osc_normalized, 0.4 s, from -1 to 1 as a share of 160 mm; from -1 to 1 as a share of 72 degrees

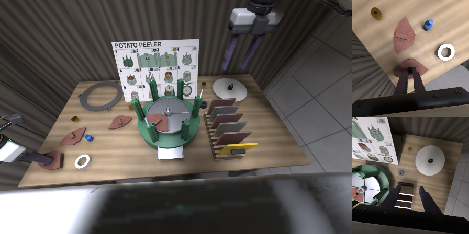R 555 -253 258, 0 0 -100, 2 -100 0, 62. L 291 516 34, 0 0 -100, -40 -92 0, 15. Base. Head -3 56. Camera 141 -3 527, 56 -3 -83, -5 -100 0

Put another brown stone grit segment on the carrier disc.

[0.000, 0.000, 0.000, 0.000, 0.000, 0.000, 0.04, 0.001, -0.013, 0.454, -0.005, 0.000, 0.053, 0.99, 0.000, 0.000, 0.000, 0.000, 0.000]
